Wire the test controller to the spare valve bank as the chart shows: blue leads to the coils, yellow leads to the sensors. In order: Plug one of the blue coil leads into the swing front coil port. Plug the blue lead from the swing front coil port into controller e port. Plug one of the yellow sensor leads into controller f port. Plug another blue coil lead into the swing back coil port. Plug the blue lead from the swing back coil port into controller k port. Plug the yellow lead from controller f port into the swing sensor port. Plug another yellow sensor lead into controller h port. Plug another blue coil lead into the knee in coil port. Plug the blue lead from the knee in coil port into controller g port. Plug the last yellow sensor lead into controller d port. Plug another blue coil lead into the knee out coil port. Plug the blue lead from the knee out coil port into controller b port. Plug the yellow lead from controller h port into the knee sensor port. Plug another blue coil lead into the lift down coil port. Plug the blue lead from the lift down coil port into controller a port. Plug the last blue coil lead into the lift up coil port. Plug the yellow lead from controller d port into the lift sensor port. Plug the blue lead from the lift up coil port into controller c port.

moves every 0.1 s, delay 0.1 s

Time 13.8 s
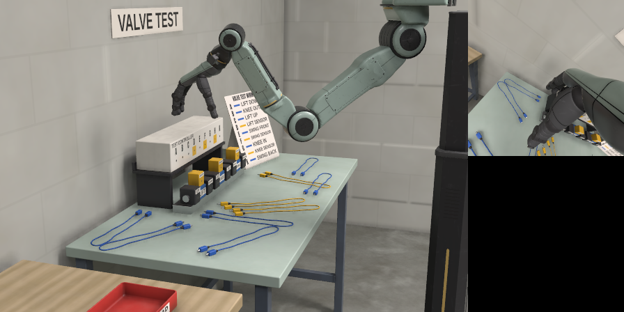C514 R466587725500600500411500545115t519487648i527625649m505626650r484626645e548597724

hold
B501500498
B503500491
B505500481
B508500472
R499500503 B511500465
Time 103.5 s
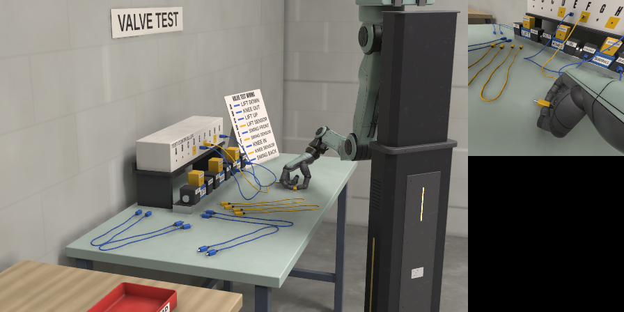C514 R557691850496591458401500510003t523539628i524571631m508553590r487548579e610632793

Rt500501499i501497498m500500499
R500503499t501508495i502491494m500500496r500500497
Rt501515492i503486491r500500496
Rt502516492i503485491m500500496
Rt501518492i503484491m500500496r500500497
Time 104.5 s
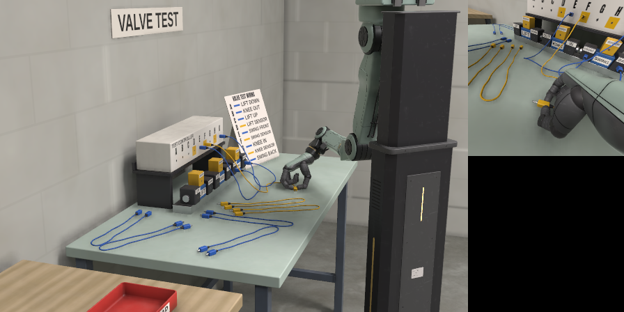C514 R557691850496591458401500510001t523541628i524569630m508553579r487549571e610632793

R500501500m500501497r500501497
R500494500
R498485502500503500500
R493477507500511500500t502514494i503486492r500502499
R489476512500519500500t501509496i502490494m500501499r500501498
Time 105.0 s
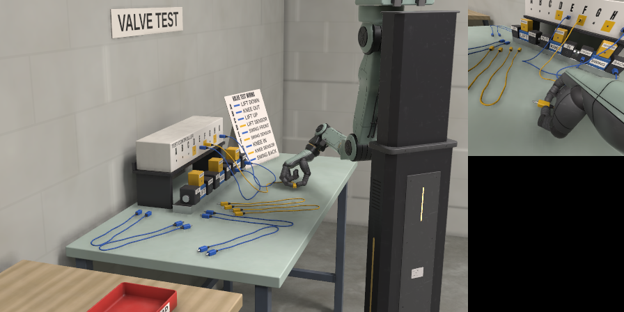C514 R556686851494591458401500514002t522541628i524569631m508554576r487550568e610632792

R484483516500525500500t502508497i502491495m500500499r499501499
R481491519500529500500t502510496i502489494
R480495521500530501500t502512495i503488493
R479495522501530501500t502514494i503486492m500500501
R477493521501530500500t502515492i502484490
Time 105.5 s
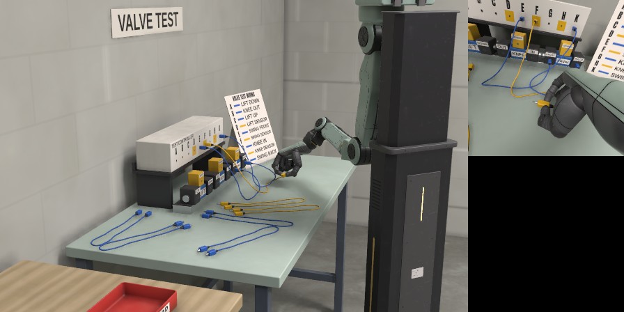C514 R546679861474590466421501561001t523541628i527569631m508554575r486552567e611633784

R477491521501530500500t502517491i499483489
R478490520501529500500
R479488520501527500500
R481488518501525500500
R482489517501525500500
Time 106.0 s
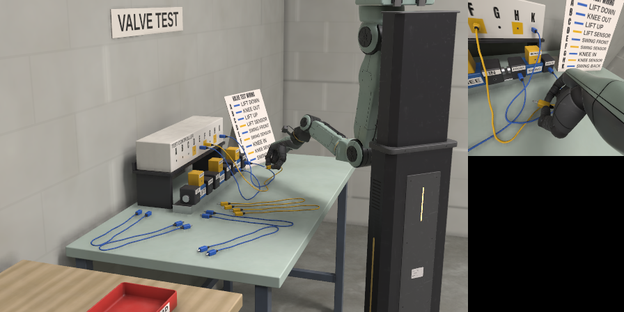C514 R533673873461591484464501593002t522541628i524569631m508554576r486552567e610634780

R483489516501525500500
R485490515501524500500
R484492516501524499500
R482493517500525499500
R479494516500524500500
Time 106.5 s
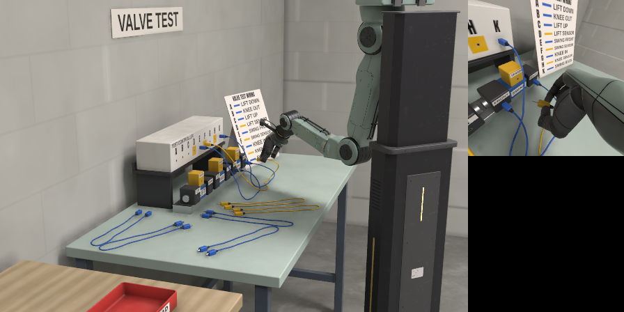C514 R524668883458591504510501599002t522541628i524569631m508554576r486552567e603633784

R475497515501520500500
R475500513501514499500
R481502510500507499500
R488502506500502500500
Rt504517491i504484489
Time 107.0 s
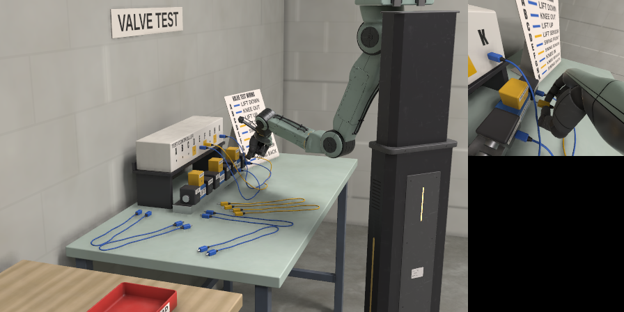C514 R512667891461591515537500593002t522541628i524569631m508554576r486552567e589628793

Rt504512494i503487492m500500499
Rt503508497i502491495r500501499
Rt502507497i502492495
Rr501500500
hold
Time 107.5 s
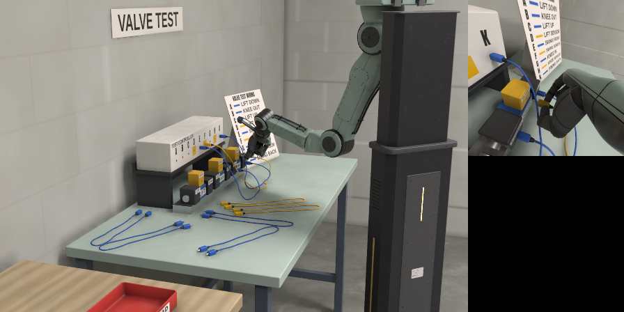C514 R512668891461591515537500593002t524540628i525568631m508554575r486553566e589628793

R500500500
hold
R498500500
R495500502499500498500
R492499503499499497500
R492499503t500509497i501491496m500500501r500500501
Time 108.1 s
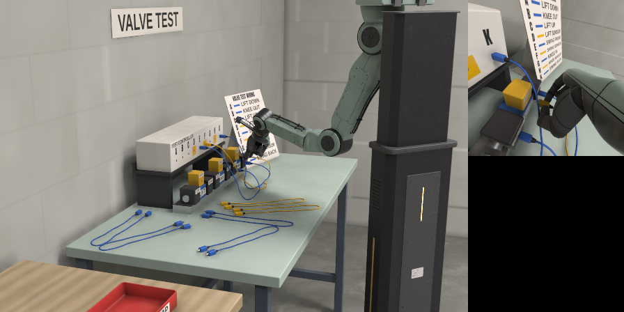C514 R510668892462591515536500593002t524540628i525568631m508554575r487552566e587627794

R494501502
R494500502
R495499502
R497500501
Rt501511495i502488494
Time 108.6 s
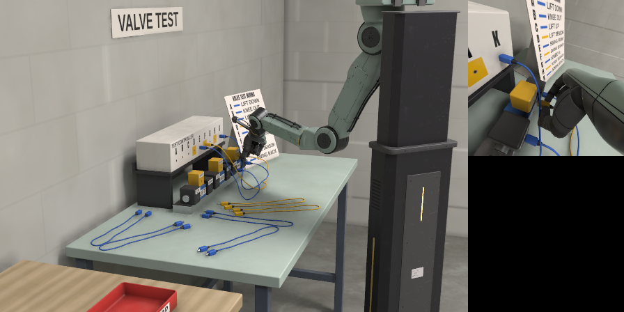C514 R507668893463592514536500593002t522541629i524569631m508554576r487552567e584625797

R498500500t502513494i503486492
Rt502515493i503485491
Rt502517492i503483490
Rt502518491i503481489
Rt502519490i502480488
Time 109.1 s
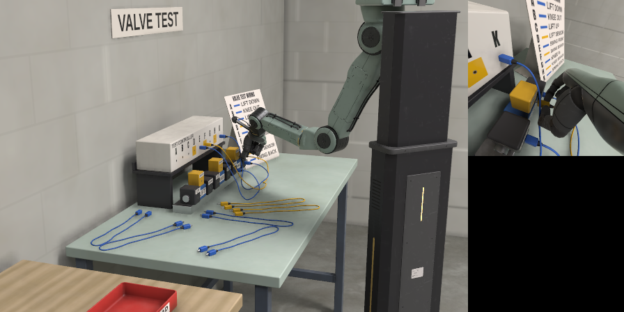C514 R507668893463592514536500593001t522542628i527569632m508554576r487552567e584625797

hold
hold
R497501499500503500500
R496501498501506501500
R493500498501504501500
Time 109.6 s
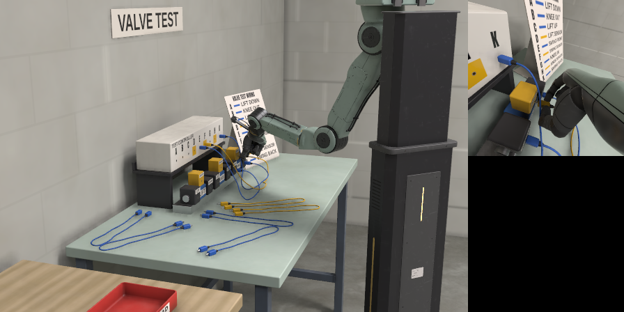C514 R507668893463592516539500592001t521542628i526569632m508554576r487552567e583625797

R491499500500501500500
R490499500
R489498499
R490499499
R491501499
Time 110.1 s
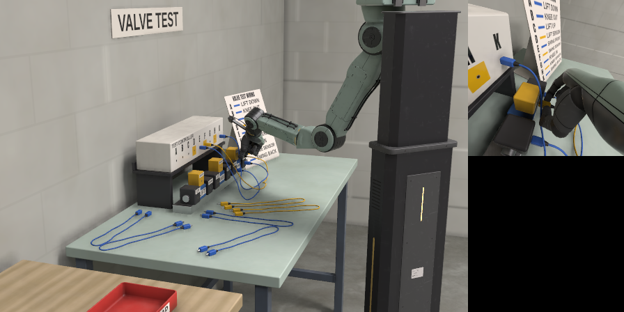C514 R505667893463591517542500591000t520542628i525569632m508554576r487552567e581624797

R492502501
R493501503
R493499503
R494498502
R494497500
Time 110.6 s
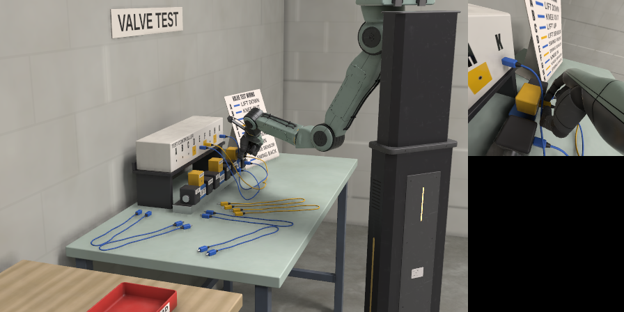C514 R504667894463591517542500591000t519542628i525569632m508554576r487552567e580623798

R493497499
R492498499
R492500500
R492500500
hold
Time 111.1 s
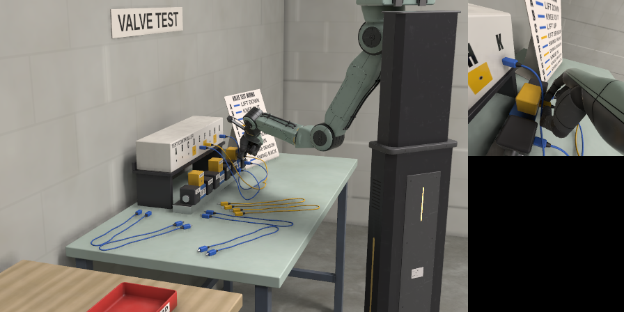C514 R504667894463591517542500591000t519542628i525569632m508554576r487552567e580623798

hold
R497500500t505516492i503481488m500499501r500499501
R501500500t504507496i501492493m500499506r500498505
R502501500t503496500i499504497m500500507r500499506
R501500499t503493502i499508499m500499510r500497509
R502497499t502492502i499509500m499499509r500498508
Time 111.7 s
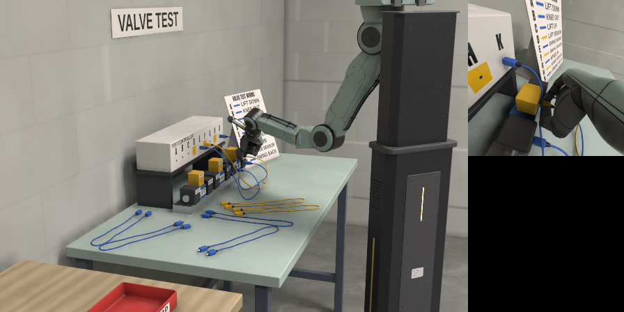C514 R504668893463591517541500591001t521542627i525570630m508553581r487550572e581624798

R505495499
R506491497t500499499i500501500m500500502
R506488495
R508486493
R509486493
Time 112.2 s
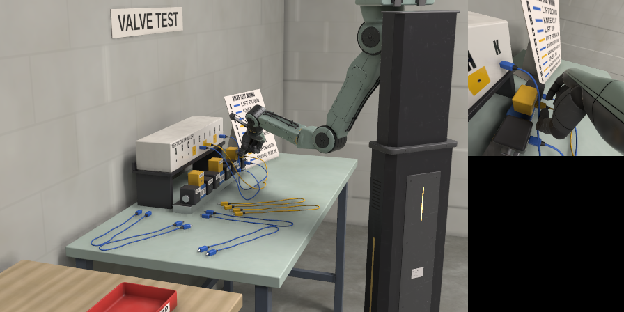C514 R506664892463591517541500591011t522535629i524578630m508552590r487548580e583625796

R509490494
R508494496
R504497498
hold
R500500500
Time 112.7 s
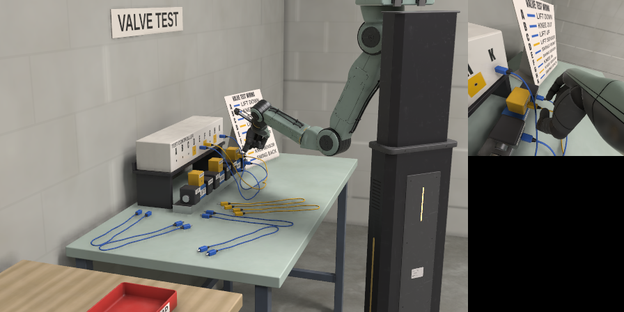C514 R511659889463591517541500591011t522535628i524578630m508552590r487548580e586626794

hold
hold
R504494496500499500500
R507490488500498500500
R503496472500493500500
R497504457500488500500
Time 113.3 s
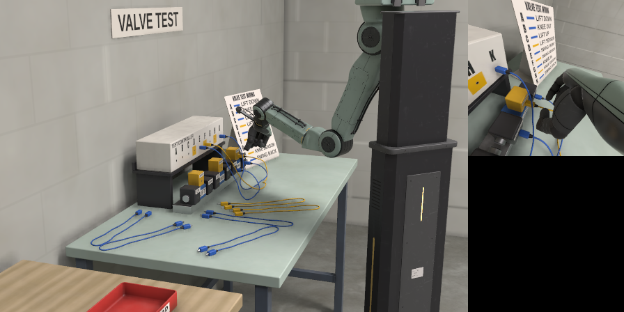C514 R512656885462591516539500592011t522535628i524578630m508552590r487548580e587627792

R492513448500486500500
R488519446500485501500
R487522445499485501500
R488521444499485500500
R489518442499484500500
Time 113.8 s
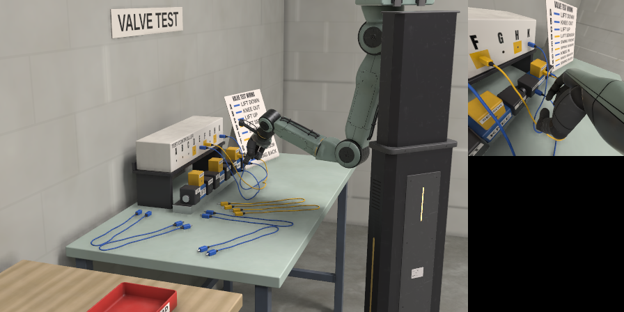C514 R507665856460591506512499599011t522535628i524578630m508552589r487548580e600633778

R490515442499484501500
R491513441499483501500
R492511441499483501500
R491512443499483501500
R490513446499484501500
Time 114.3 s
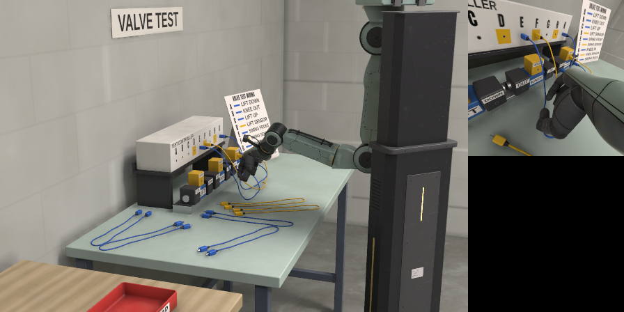C514 R501672822459591493482499598011t522535628i524578630m508552589r487548580e613635768

R490516456499487501500
R490518467499490501500
R490516481498494501500
R493513491
R496507497
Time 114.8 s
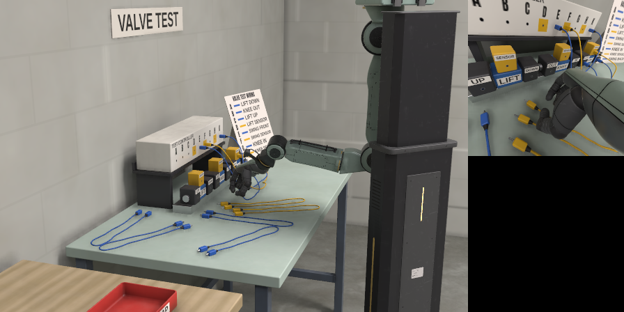C514 R496681804461591485464500593011t522535628i524578630m508552589r487548580e618635767

R499502500500499500500
hold
hold
R500500500
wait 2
R500502500501501496500
